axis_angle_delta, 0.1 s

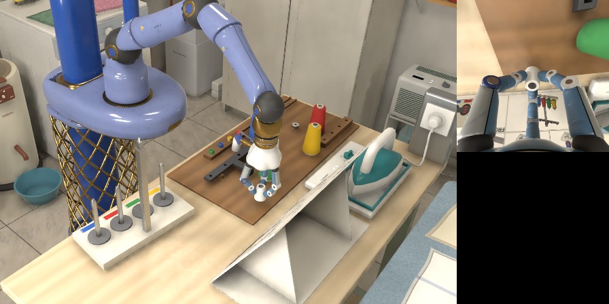R 630 -65 64, 0 0 -100, 61 79 0, 21, tips 0 -20 146, 15 9 147, -16 9 146. Base. Camera 1142 -930 916, -47 65 -59, 79 61 4

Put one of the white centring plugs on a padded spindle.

position: -0.2 -0.1 0.9; gripper: 0.7; thumb: 0.0 0.9 -0.4; index: -1.1 -0.7 -0.6; middle: 1.0 -0.6 -0.5
base: 0.0 0.0 0.0
